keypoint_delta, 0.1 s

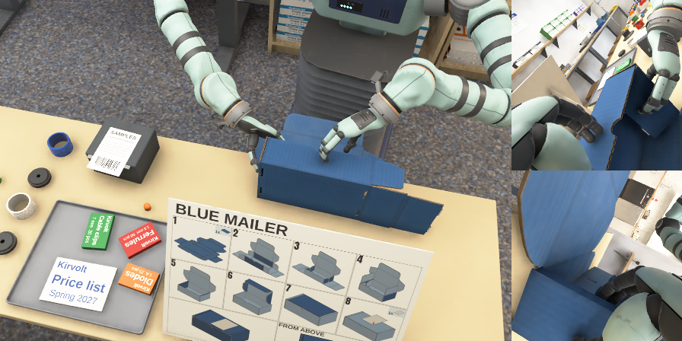R 41 866 571, 12 40 -91, 99 1 14, 39, tips 13 18 104, 18 67 105, 4 71 105. L 177 798 564, -25 96 -15, 84 29 47, 49, tips 12 -8 104, 18 -70 105, 3 -71 105. Base. Camera 1717, 1 84 54, 100 -2 0

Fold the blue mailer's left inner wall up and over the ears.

R505501497498500505464499493t500504500i500496500m500498500 L499509497492497499516508512t501499500i500499500m501519497 B500500500
